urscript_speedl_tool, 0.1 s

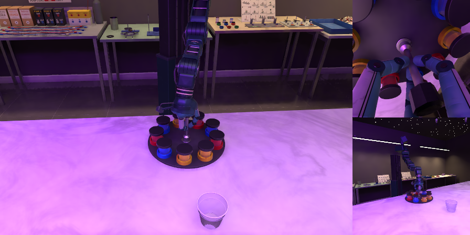R 42 585 853, 10 96 28, 34 -29 89, 9, tips 0 -12 152, 11 6 152, -12 7 152. Base. Camera 671, 0 54 84, 100 0 0

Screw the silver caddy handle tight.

speedl(in_tool([-0.004, -0.003, 0.003, 0.07, -0.31, 0.88]), a=5)
rq_move(255)
set_thumb([0.000, 0.000, 0.000])
set_index([0.000, 0.000, 0.000])
set_middle([0.000, 0.000, 0.000])
set_base([0.000, 0.000, 0.00])
